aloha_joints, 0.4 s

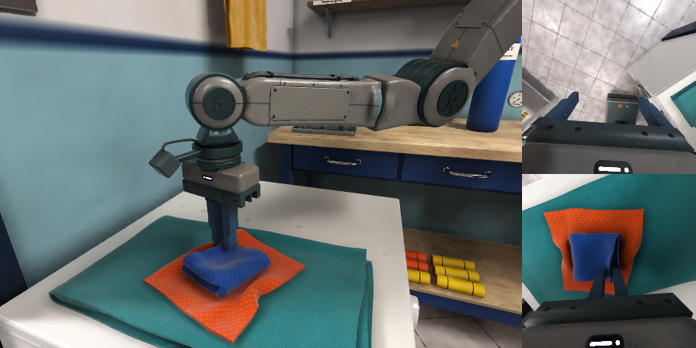R joints 36 9 58 8 -94 -38, 687 -339 918, 0 0 -100, 54 -84 0, 14. L joints 48 0 68 0 -116 0, 725 240 1109, 0 0 -100, 0 -100 0, 110. Torso joints 940. Camera 787 48 1167, -37 -86 -34, -92 40 -2
[0.836, 0.000, 1.189, -0.001, -2.022, 0.000, 1.00, 0.629, 0.161, 1.006, 0.132, -1.641, -0.659, 0.13, 0.940]

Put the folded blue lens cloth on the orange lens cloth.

[0.837, 0.000, 1.188, -0.001, -2.021, 0.000, 1.00, 0.632, 0.167, 1.069, 0.138, -1.707, -0.654, 0.13, 0.940]
